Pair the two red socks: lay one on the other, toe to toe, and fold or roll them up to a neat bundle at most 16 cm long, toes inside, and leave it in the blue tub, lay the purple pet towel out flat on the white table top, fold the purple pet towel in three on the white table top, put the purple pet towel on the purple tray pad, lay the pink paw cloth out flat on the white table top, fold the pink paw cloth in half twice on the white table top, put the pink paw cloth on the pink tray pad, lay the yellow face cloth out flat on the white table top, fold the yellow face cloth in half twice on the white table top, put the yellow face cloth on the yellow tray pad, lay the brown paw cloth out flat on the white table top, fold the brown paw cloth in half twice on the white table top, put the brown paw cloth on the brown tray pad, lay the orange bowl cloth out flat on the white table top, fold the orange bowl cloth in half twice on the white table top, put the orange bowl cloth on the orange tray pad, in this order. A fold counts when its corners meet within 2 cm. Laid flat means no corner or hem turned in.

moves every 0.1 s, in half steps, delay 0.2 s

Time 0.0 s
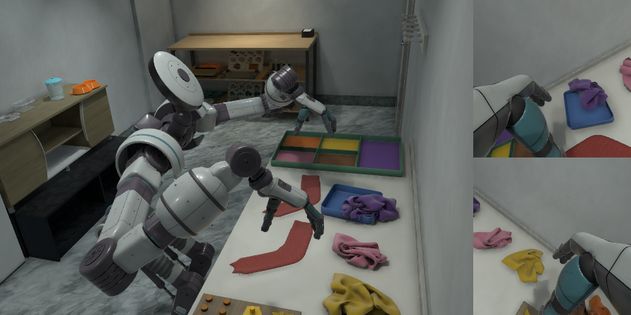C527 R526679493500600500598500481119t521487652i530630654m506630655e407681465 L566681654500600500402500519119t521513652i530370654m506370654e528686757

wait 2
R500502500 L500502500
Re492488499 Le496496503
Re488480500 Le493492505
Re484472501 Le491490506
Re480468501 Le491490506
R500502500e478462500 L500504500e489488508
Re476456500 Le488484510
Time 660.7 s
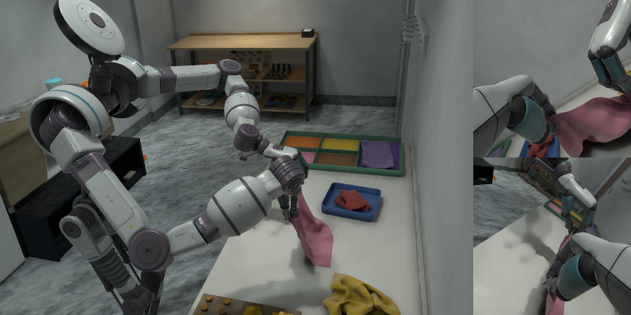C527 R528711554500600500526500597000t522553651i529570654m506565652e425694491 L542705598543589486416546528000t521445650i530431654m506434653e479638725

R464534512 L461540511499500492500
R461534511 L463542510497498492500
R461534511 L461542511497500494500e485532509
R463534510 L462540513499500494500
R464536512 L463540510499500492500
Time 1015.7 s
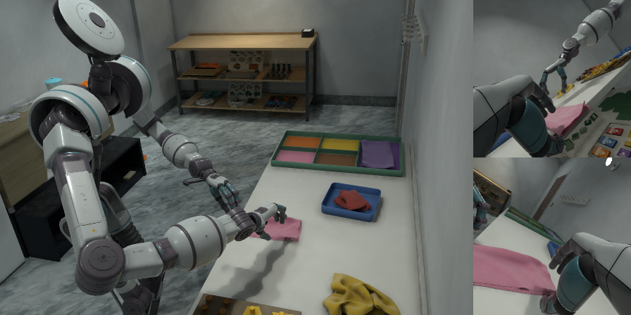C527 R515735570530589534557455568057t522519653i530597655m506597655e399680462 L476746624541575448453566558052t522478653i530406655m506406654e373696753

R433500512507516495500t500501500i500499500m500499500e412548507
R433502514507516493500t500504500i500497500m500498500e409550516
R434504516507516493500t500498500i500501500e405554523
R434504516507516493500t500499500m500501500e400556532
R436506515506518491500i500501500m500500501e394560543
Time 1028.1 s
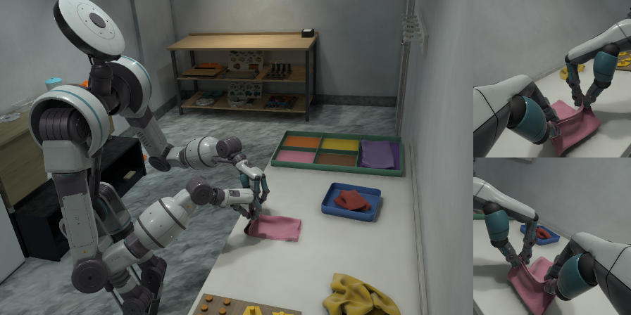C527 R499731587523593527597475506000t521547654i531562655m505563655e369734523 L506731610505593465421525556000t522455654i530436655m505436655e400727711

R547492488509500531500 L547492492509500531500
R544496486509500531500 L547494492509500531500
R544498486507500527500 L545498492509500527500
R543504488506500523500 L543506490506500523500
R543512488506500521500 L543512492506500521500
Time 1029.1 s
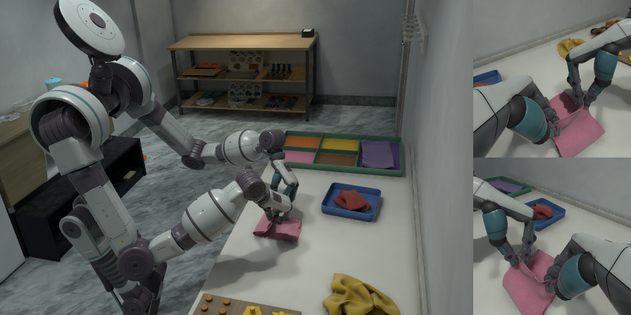C527 R519733582481590539598519506000t521548654i531562655m505563655e404726526 L526733606463590477420481557000t522455654i530436655m505436655e437719697

R529526491502500512500e531478480 L529528493504500511500
R525526492502500510500e527474469 L529524493503500508500
R519524491501500508500 L521522494503500506500
R515516493501502504500 L515514495503500504500
R508508497500502502500 L508510499
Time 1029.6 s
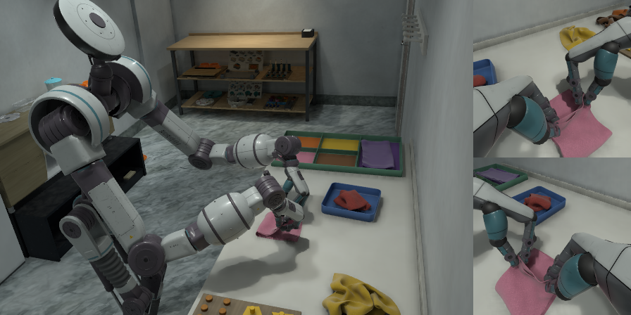C527 R527740580469585542595531507000t521548654i531562655m505563655e415720523 L534740604452585480423469556000t522455654i530436655m506436655e447714689

R500504500 L502502502500498500500
hold
L500500500500500500500
L500500500
hold
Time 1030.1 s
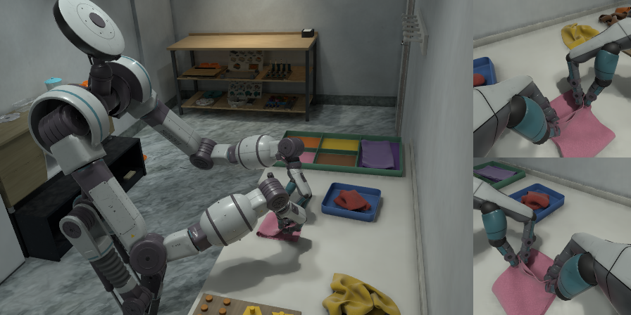C527 R528741580469585542595532506000t521548654i531562655m505563655e415719523 L534741604451585481423468555000t522455654i530436655m506436655e448714688

hold
R504502497 L504502499
R506504497 L506504499500500502500
R510506496500500502500 L510506498
R511508494501500504500 L512508498500500502500
R513510494501498504500 L513510496500500502500
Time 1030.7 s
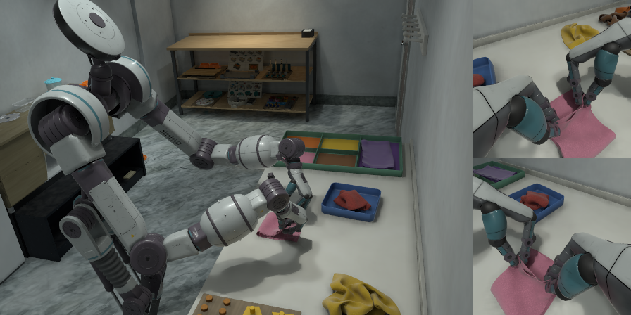C527 R529741579469585542595532506000t521548654i531562655m505563655e416719523 L535741603450584481423467555000t522455654i530436655m506436655e449714687

R515510493501498504500 L513512496501500504500
R515512493 L512512498
R515510493 L512510500
R511512494 L512510500
R511510494500500500500 L510510500502500500500
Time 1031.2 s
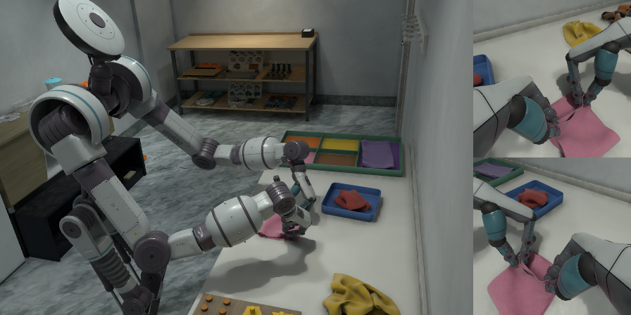C527 R533744578466584543593535507000t521548654i531562655m505563655e420717524 L538744602448583481424465555000t522455654i530436655m506436655e452712684

R507510493 L508510501
R505506493 L506508501
R503504495 L503504504500500500500
L501502504
hold
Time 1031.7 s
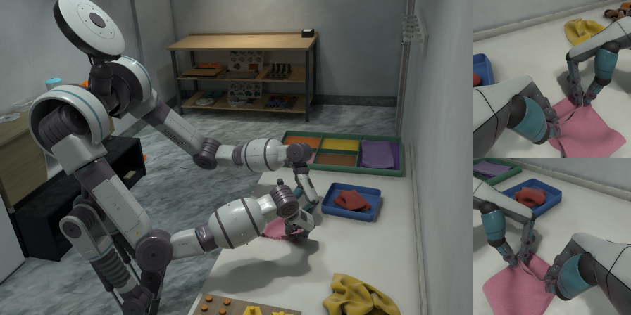C527 R535746577466583543593535507000t521548654i531562655m505563655e421717524 L540746602448583482424465555000t522455654i530436655m506436655e453712683

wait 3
Rt504532486i498479490m501490494 Lt503465486i499523490m501510495
R499498496t502521492i498488495m501496497 L501498504t501476491i499513494m501505496
Rt501505498i499502499m501504499 Lt500492497i500500498m500497499
Rt501497500i501508500m501507500 Lt499500499i501493499m500493500
Rt501496500i501508499m501507500 Lm500494500
Rt501495500m500505500 Lt498502500i501496499m500495500
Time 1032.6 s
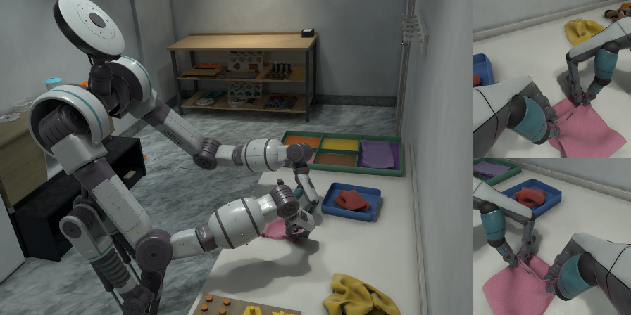C527 R535746577466584543593535507000t521548653i529565655m505565654e421717524 L540746602448583481424465555000t522454654i529433656m506434654e453712683

Rt500497500i500502500m500502501 Li500498500m500498500
Rt500499500 Lt500501500i499500500m500500501
Rt500498500i500502500m500502500 Lt500503500i500498500m500498500
R502496500i500502500 L500498500
R504496499 L502496500
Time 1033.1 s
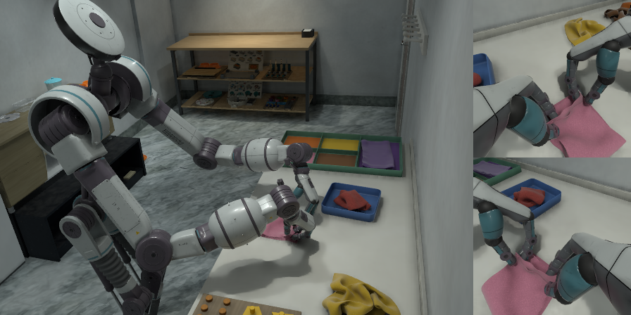C527 R535746577466584543593535507008t522544653i530572655m506572655e421717524 L540746602448583482424465555008t521456653i530428654m506428655e453712683

R504494499t500496500i500503500m500504500 L504494497t500504500i500496500m500496500
R504496499t500497500i500502500m500502500 L506496497i500498500m500498500
R506496499t500495500i500504500m500505500 L508498497t500505500i500496500m500495500
R508498499m500503500 L508498499m500497500
R510498496 L510496498
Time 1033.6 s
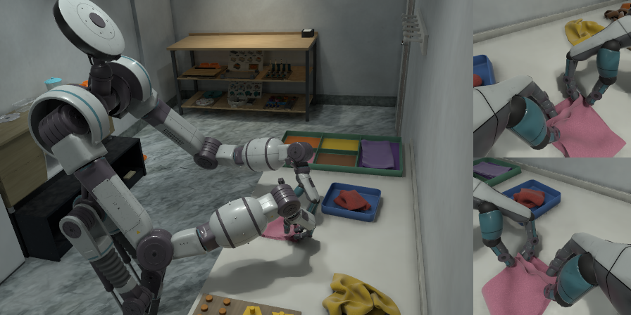C527 R536745577466584543593535507017t521539653i530576655m506577654e422716524 L542745602448583482424465555017t521461653i530423654m506423654e454711683

R511498494 L512496498
R513498494 L514496498
R515498493 L516498497t501500500
R517496493e516486487 L518496497
R519494493e517480479 L520494497
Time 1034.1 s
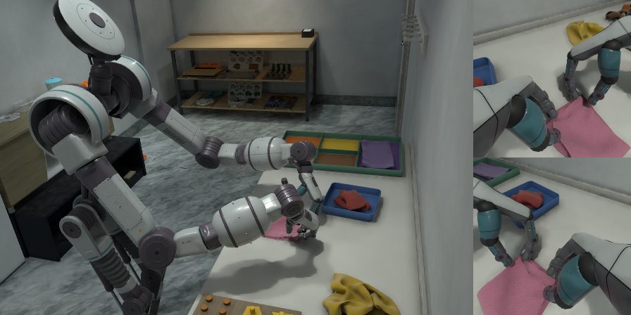C527 R539745575465583543593535507022t521537653i530579655m506579654e424714524 L545745601448583482424465555022t521463653i530421654m506421654e456709681

R519492491e519478478 L520494497
R519490491 L522490496
R518484489 L522488500
R514486489 L519484503
R509488494
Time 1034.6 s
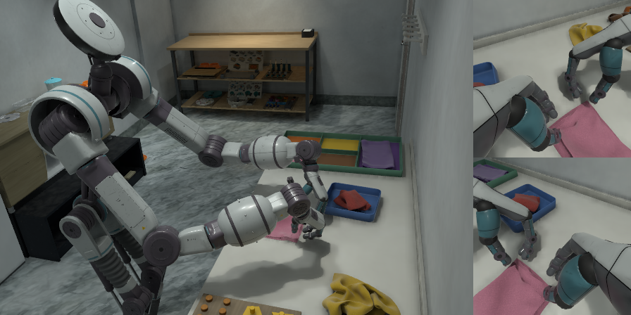C527 R544742573465583543593535507022t521537653i530579655m506579654e429710521 L550742601448583482424465555022t521463653i530421654m506421654e461706678

L502498500
R500500500 L500500500
hold
hold
hold
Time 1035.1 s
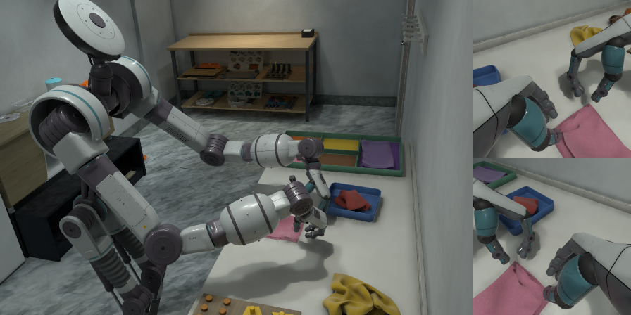C527 R545741572466584543593535507022t521537653i530579655m506579654e430709520 L552741601448583482424465555022t521463653i530421654m506421654e462705678

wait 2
R500498498497496496500 L500496500501502496500
R499494496494492491500 L500492502503504491500
R501490494489488486500e497494480 L499488504505506485500
R501490494487484484500i500501500 L497486505507508481500i500499500
R501486492484482480500 L495484505508510478500
R499486492484480478500 L495484507508510476500
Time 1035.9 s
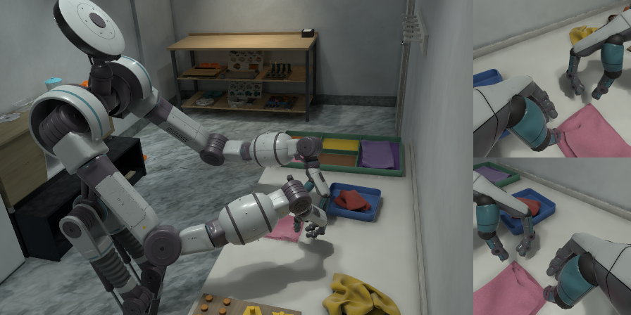C527 R545740571469588536595529511022t521537653i530579655m506579654e429708517 L552739602454588486423469557022t521463653i530421654m506421654e461706681

R499488492484480478500 L495484507508510476500
R499488492484480478500 L497484507510510476500
R499490492484480478500 L497486509510510476500
R499492492484480478500t500499500m500501500 L496488511508510476500t500501500m500499500
R499492494484480478500 L494490509508510476500
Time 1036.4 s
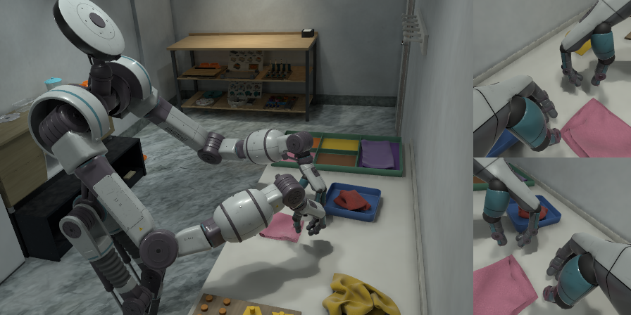C527 R546737568483597517596512526022t521537653i530579655m506579654e426707512 L552735604474596497423481562022t522463653i530420654m506421654e458707687

R499492492482478479500 L495488509508510476500
R500494490484478478500 L495490509508510476500
R501496492484480478500 L494492509510510478500
R499498492484480478500 L494494511510510478500
R499498492484480478500 L496492511508510476500t500501500i500499500
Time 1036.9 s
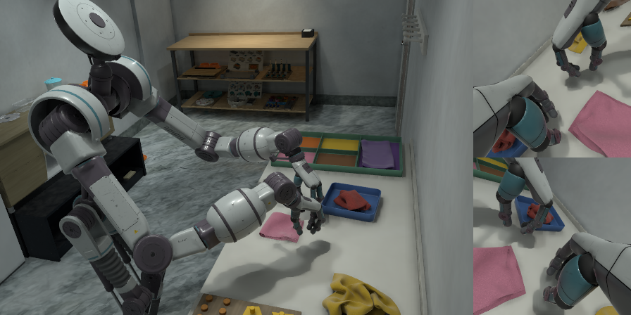C527 R546735565501600501590499543024t521536653i530579655m506580654e423707506 L551733607496600506426493567023t521464653i530420654m506420654e453708695

R498500490493478481500 L496498513503510481500
R500500488502476486500 L497498515500510488500m500499500
R502500486510472490500 L498496514495512495500
R502504486517470495500t500501500 L497498515492512501500t500501500i500499500
R503504483520472497500 L495500519490510504500
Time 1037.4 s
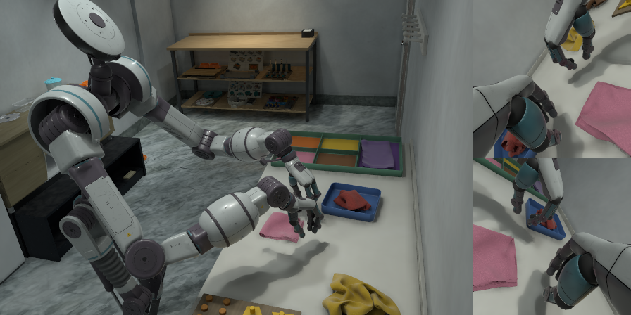C527 R547734563518598495579488561024t521536653i530580655m506580654e418706499 L551731610513599510432501574025t521465653i530419654m506420654e449708702

R503502483520472497500 L493498519490510502500m500499500
R503502485520470497500 L493496519488510502500
R504504487520470497500i500499500m500499500 L491496520488512502500t500501500i500499500m500499500
R504504487519472495500 L491500520490512502500
R504506487519472495500 L492500522490510502500m500499500
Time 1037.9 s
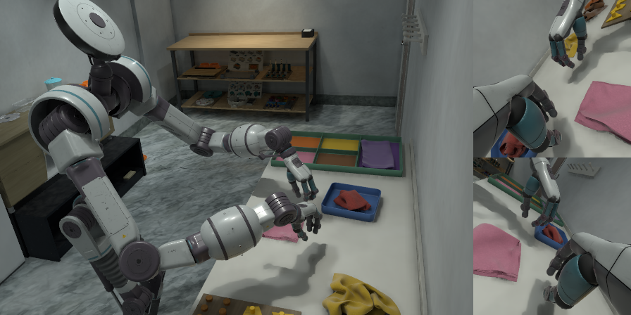C527 R548735560521596517559474576023t521537653i530580655m506580654e418703495 L549731615512599500440507580027t521466653i530419654m506418654e446707709

R506506487520470497500 L490500522490510502500
R506506487520470497500t500501500i500499500 L490500522490510502500t500501500i500499500
R506508487518472497500m500499500 L490500522490510504500
R504510489516476497500 L489502518490510504500
R505506491512480498500 L490500514492508501500
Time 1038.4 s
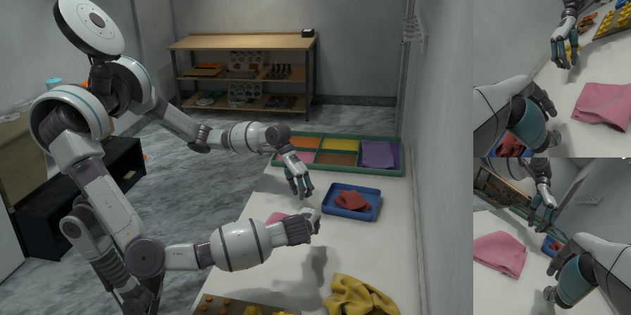C527 R549736557518591538536458583021t521537653i530578655m506579654e424702500 L547730620510599490448514584029t521467653i530417654m506417654e442706715

R503504495508486499500 L494500511496506501500
R502502498504492499500 L497500507
hold
L500500500
hold
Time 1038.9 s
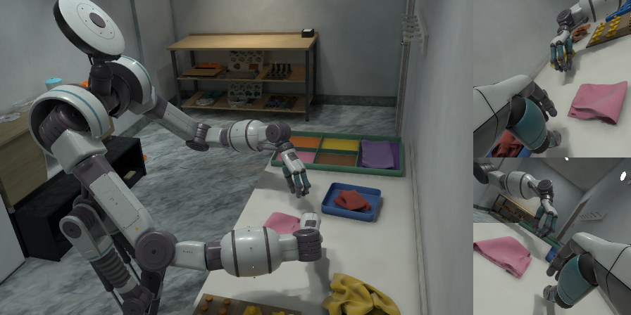C527 R549737556514586548524450583020t522538653i530578655m506578654e429700503 L545730622509599485453517586030t521467653i530417654m506417654e441706718

Rt500499500i500501500m500501500 L500500500498500500500
R494500503498506502500 L500500502498502500500
R489498506496512503500t500498500i500502500m500502500 L501500504500504500500
R481494507494520503500t500497500i500503500m500503500 L501498504500506500500
R477490510493526505500t500499500i500502500m500501500 L501498506500506500500t500499500i499501500
R474492515491530506500t500496500i500504500m500504500e441518462 L501498506500508500500
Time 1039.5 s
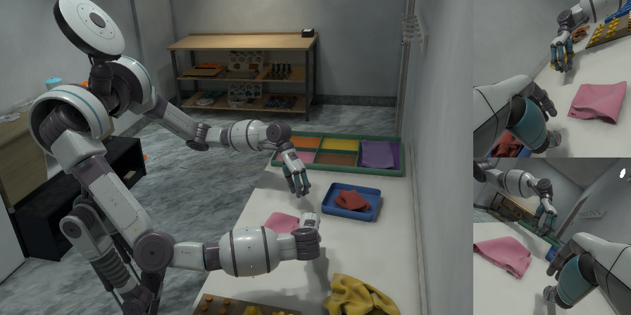C527 R548737556515587546528451583022t521537653i530579655m506579654e426702502 L545730623508598485454518587030t521467653i530417654m506417654e441706718

R473492519491532506500t500499500i500501500m500501500 L501498508500510500500i500501500m500501500
R473494519491532506500t500496500i500504500m500504500 L503500508500510500500
R473494521493532505500t500499500i500501500m500501500 L503500508500508500500i500501500
R473494521493532505500t500496500i500504500m500504500 L501500506500508500500
R474496523491532506500t500499500i500501500m500501500 L501500506500510500500t500499500m500501500
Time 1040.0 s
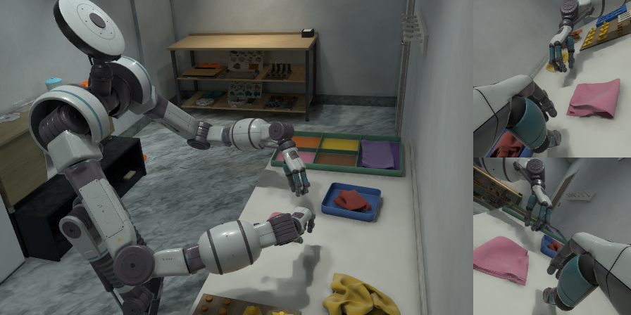C527 R542735560521592532554462575031t521533653i530583655m506584654e410706492 L545730625507598484461518591028t521466653i530418654m506418654e443704719

R474496525491532506500t500496500i500504500m500504500 L501498506500510500500t501497500
R474498527493534505500t500499500i500501500m500501500 L503500506500510502500t500499500i500501500
R472500527493534507500t500496500i500504500m500504500 L503500506500510502500t500497500m500501500
R475500529495532507500t500499500i500501500m500501500 L503500506500512500500t500499500
R475500531497532507500t500495500i500504500m500504500 L501500504500512500500t500499500
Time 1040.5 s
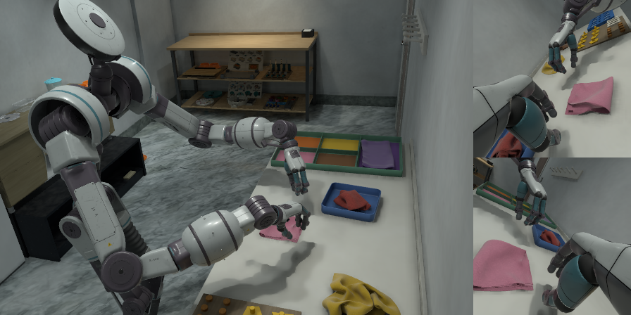C527 R535734566523595519576470557037t521529653i530587655m506587654e402711493 L545730626505598483469518594025t521464653i530419654m506419654e445702718

R473504533495534509500t500499500i500501500m500501500 L501500504500512500500i500501500m500501500
R473502533495534509500t500496500i500504500m500504500 L501498504500514500500
R474502535495534509500t501499500i500501500m500501500 L501500504500514500500m500501500
R476506535496534511500t501496500i500504500m500504500 L501500504500512500500i500501500
R478508534496534511500t500499500i500501500m500501500 L501500504500512500500t500499500m500501500
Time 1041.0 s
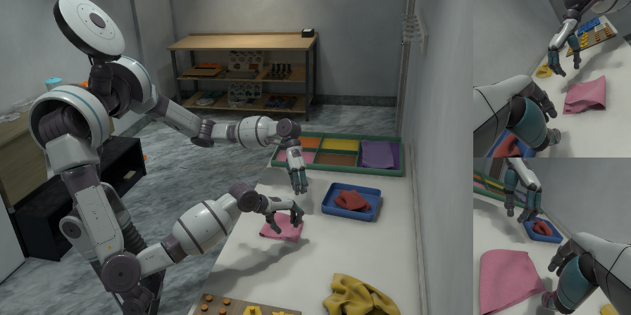C527 R528735573520597510592477532045t521526653i530591655m506591655e397721507 L546730627504598482481518596023t521463653i530420654m506420654e448701717

R479508532495532509500t500495500i500504500m500504500 L503500504500512500500t500498500
R483508529493532509500t500499500i500501500m500501500 L503502504500514502500t500493498i500503499m500502499
R486512525496534511500t500495500i500504500m500504500 L503500504502518502500t500499500i500502500m500501500
R488516522498534511500t500499500i500501500m500501500 L503500506502522500500t500496499i500502500m500502500
R491526516498532511500t500496500i500504500m500504500e512504536 L501502504500524500500t500502501i500498501m500500501
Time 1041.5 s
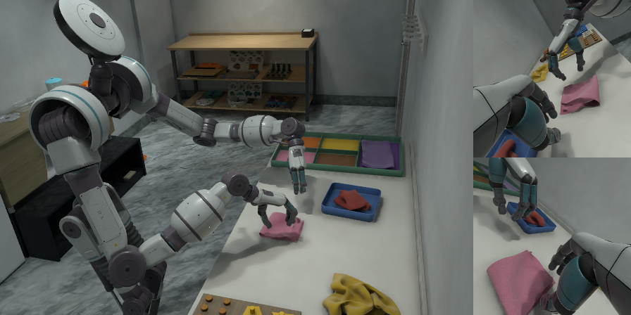C527 R522736581514599502599486503053t521522653i530595655m506595655e397729525 L546730628501598482492518598017t521459652i530422654m506422654e451699716

R494530511497528509500t500499500i500501500m500501500e520494509 L501502506500526500500t500500501i500502500m500502500
R497528507497522507500t500496500i500504500m500504500e520492499 L503502504500522500500t500497499i500503499
R497522507499516506500t500493500i499506500m500506500e514496502 L502502502500516502500t500499500i500501500
R499510504t500491500i499508500m500508500 L500502502500510502500t500497499i500501500
Lt501491498i500505499m500503499
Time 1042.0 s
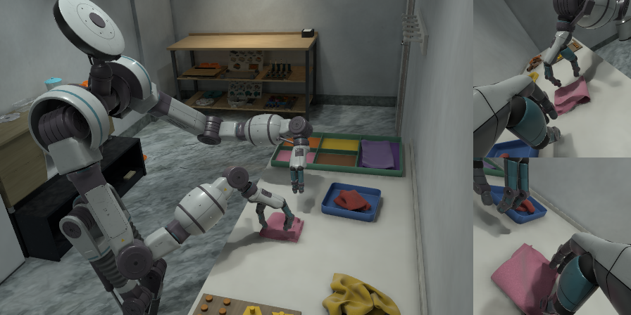C527 R520742584507600499597493478061t521518653i530599655m506599655e400729529 L546730629498598482513518598014t522458653i530425654m506424654e457696712

R500502500500500500500i500503500 Lt500502500i500499500m501500500
Lt500497499i500502499m500502499
Lt499506502i500498501m500499501
R500502500
R500504500
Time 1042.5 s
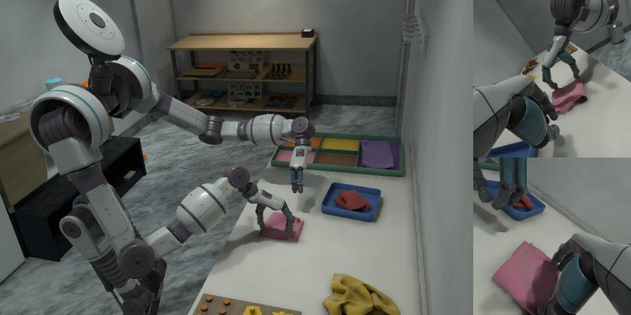C527 R520743584506600499597493476076t521510653i530606655m506606655e401729530 L546730630497598483516518597009t522455652i530426654m506426654e457696712

R500508500
R500510500
R498510500
R500510500
R500512500
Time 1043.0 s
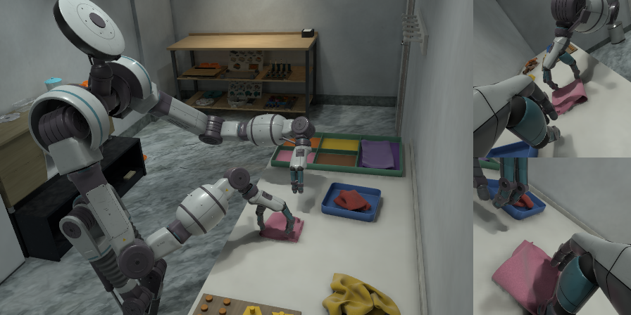C527 R520745584506600499597494476076t521510653i530606655m506606655e400729530 L546730630497598483516518597014t521459653i530425654m506425655e458696712

R500512502
R500512502
R500510500
R500508498
R500506500
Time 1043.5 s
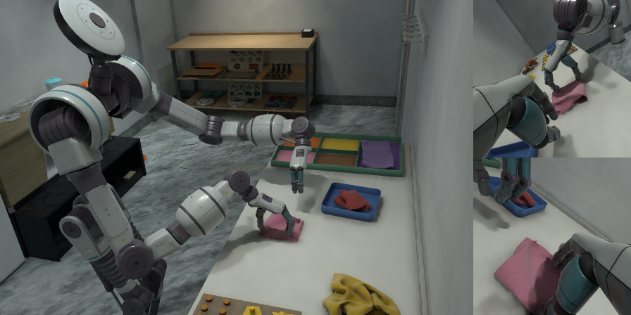C527 R520748585506600499597494476076t521510653i530606655m506606655e399729530 L546730630497598483516518597014t521459653i530425654m506425655e458696712

hold
hold
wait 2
R502502500t501499500i500501500m500501500
R504500499t501497500i500503500m500502500
hold
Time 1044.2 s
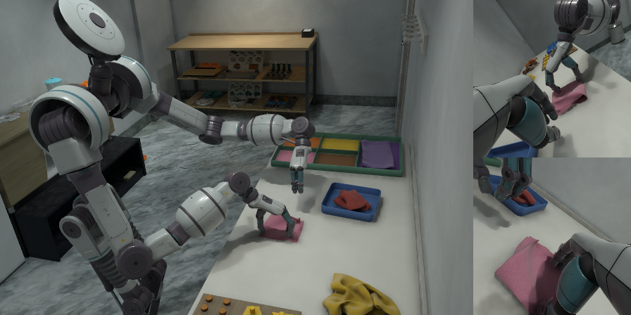C527 R520749585506600499597494476076t521510653i530606655m506606655e399729530 L546730630497598483516518597014t521459653i530425654m506425655e457696712

hold
R502502500t500497500i500502500m500503500
R504502497t500496500
hold
Rt501497500i500502500m500502500
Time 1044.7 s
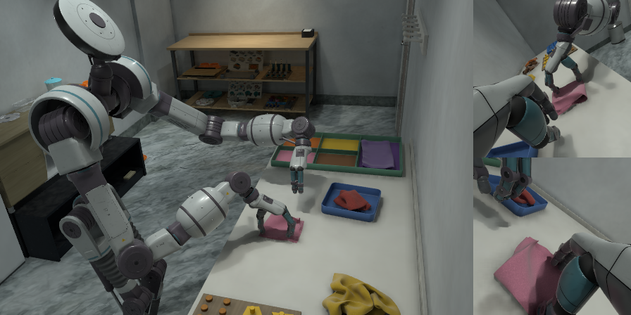C527 R521749584506600499597494476082t521507653i530609655m506609655e399729530 L546730630497598483516518597014t521459653i530425654m506425655e458696712

R502500500500500500500t500496500i500503500m500502500
hold
R502502500t500496500
R502502500500500500500t500496500i500502500m500503500
hold
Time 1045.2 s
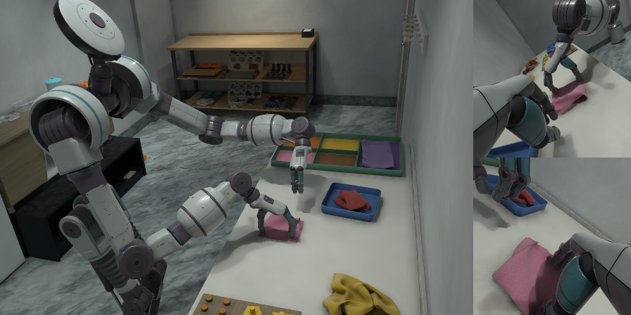C527 R521749584506600499597494476089t521502653i530612655m505612655e400729530 L546730630497598483516518597014t521459653i530425654m506425655e457696712

R504502499
hold
Ri500501500m500499500
R502502500500500500500m501500500
R504500499t500501500i500502500m500501500
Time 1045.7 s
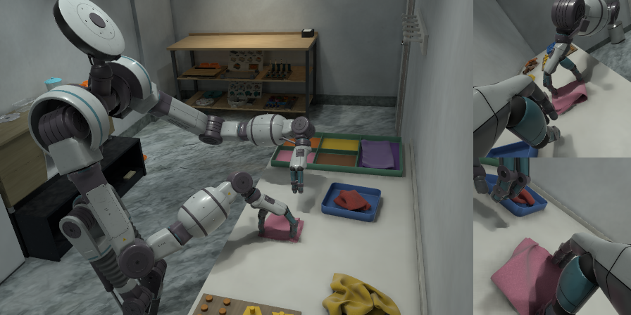C527 R522749584505600499597494476095t521499653i530614655m505614655e400729530 L546730630497598483516518597014t521459653i530425654m506425655e457696712

Rm500502500
Rm500502500
hold
hold
hold
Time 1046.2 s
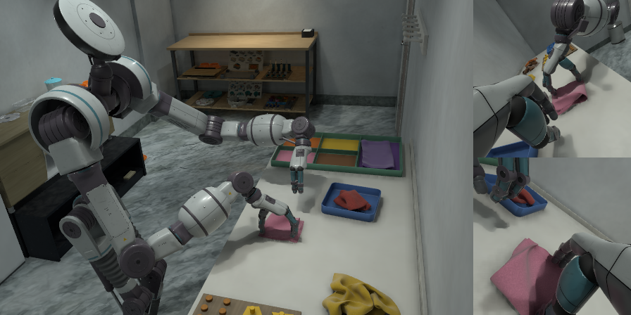C527 R522749584505600499597495476096t521499653i530616655m506616655e401729530 L546730630497598483516518597014t521459653i530425654m506425655e458696712

R500502500
Rt500501500
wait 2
R500494500t500502500i500501500
R502488500t500506501i500498500m500498500
R502482500500500500500t500502500i500500499m500499500e511494494
R498478500t500503500i500497500m500496500
R492480501t500503500i500496500m500495500
R484484503i500497500m500499500
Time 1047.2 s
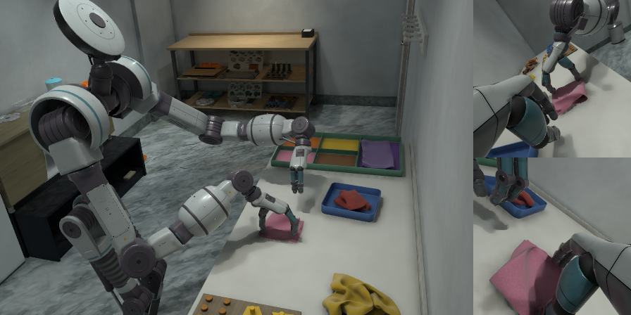C527 R522746584505600499597495476092t521503654i530615655m506615655e402728530 L546730630497598483516518597014t521459653i530425654m506425655e458696712

R474488503t500513500i500491500m500496499
R468490504t500501500i500499500m500498500
R470498505t500502500i500497500m500495500
R477504506t500500499i500497500m500495501
R485510505t500502500i500498500m500499500
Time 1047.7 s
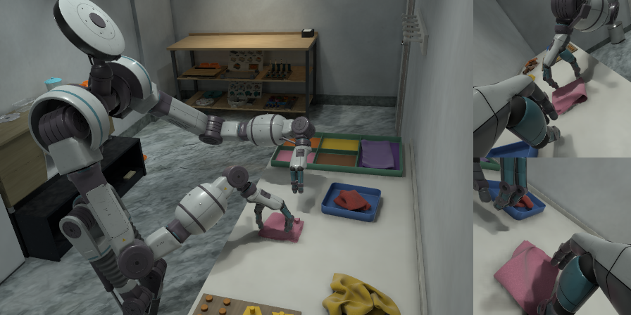C527 R517742585506600499597494476078t521510654i530608655m506609654e398729529 L546730630497598482516518597014t521459653i530425654m506425655e458696712

R490510502t500513500i500492500m500497500
Rt500501500i500498500
R498502500t500507500i500495500m500496500
Rt500495500i500502500m500499500
Rt500496500
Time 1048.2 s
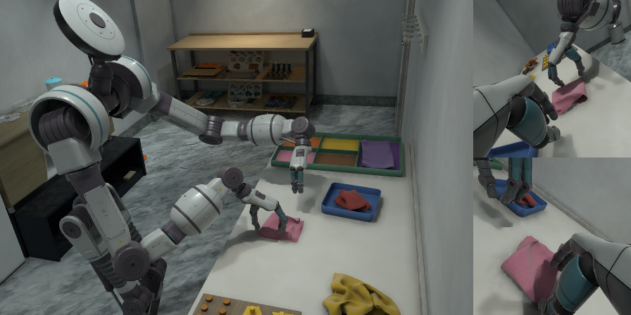C527 R513744585505600499597495476067t521516653i530602655m506605655e396730529 L546730630497598483516518597014t521459653i530425654m506425655e458696712

hold
hold
hold
R502502500
R504504499
R506506499
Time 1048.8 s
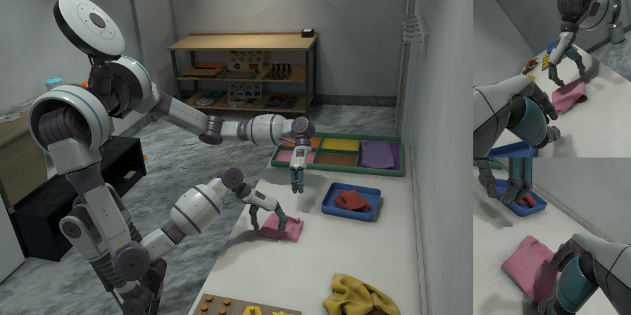C527 R513744585505600499597495476072t521512653i530604655m506604655e396730529 L546730630497598483516518597014t521459653i530425654m506425655e458696712

R508506499
R510508498
R510508498
R510506498
R510506496
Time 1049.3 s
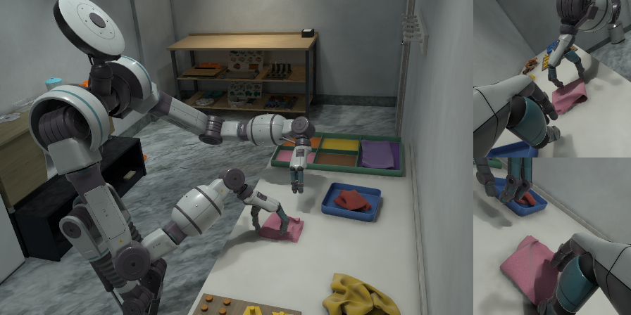C527 R515746585505600499597495476072t521512653i530604655m506604655e397730529 L546730630497598483516518597014t521459653i530425654m506425655e458696712

R511508496
R511508496
R512506498
R512504498
R512504498
